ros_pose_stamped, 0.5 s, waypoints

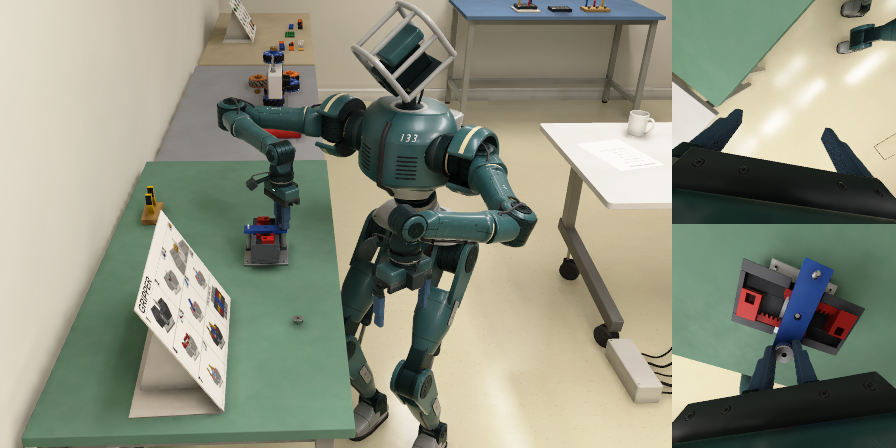R 306 -220 104, 0 0 -100, -28 -96 0, 24. L 551 325 173, 0 0 -100, -96 28 0, 110. Base. Camera 1655 977 1046, -71 -53 -46, -60 80 1
right_pose: {position: {x: 0.3063, y: -0.2196, z: 0.1039}, orientation: {x: -0.990, y: 0.143, z: -0.001, w: 0.001}}
right_gripper: {position: 0.0240}
left_pose: {position: {x: 0.5514, y: 0.3249, z: 0.1731}, orientation: {x: 0.601, y: -0.799, z: 0.002, w: 0.002}}
left_gripper: {position: 0.1100}
base: {forward: 0.0000, left: 0.0000, turn_left: 0.000}

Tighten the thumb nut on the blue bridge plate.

right_pose: {position: {x: 0.3039, y: -0.2198, z: 0.1048}, orientation: {x: -0.778, y: 0.629, z: 0.002, w: 0.002}}
right_gripper: {position: 0.0100}
left_pose: {position: {x: 0.5504, y: 0.3245, z: 0.1732}, orientation: {x: 0.601, y: -0.799, z: 0.001, w: 0.001}}
base: {forward: 0.0001, left: -0.0001, turn_left: 0.000}
